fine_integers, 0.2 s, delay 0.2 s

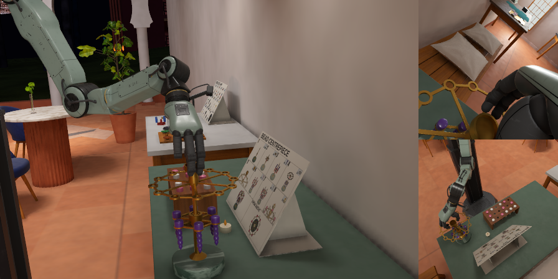R 529 -434 291, -1 0 -100, 2 -100 0, 55, tips 19 19 149, 30 93 150, 8 93 150, -13 49 80. Camera 400 -1418 594, 17 96 -23, 98 -19 -5
52942,-43351,29122,-31379,-314,140,5520,1919,1897,14864,3048,9306,15012,812,9349,15015,-1340,4855,7956

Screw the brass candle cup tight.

52938,-43421,29043,-30084,-8964,-30,5502,1903,1906,14864,3048,9325,15014,811,9355,15010,-1339,4855,7967
